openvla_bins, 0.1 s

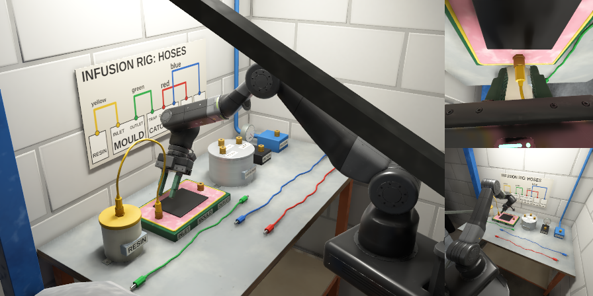R -179 144 1380, -26 95 -19, 90 16 -40, 35. Base. Camera 782, -1 -91 -40

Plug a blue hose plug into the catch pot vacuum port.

133 128 128 135 151 132 80 128 128 128
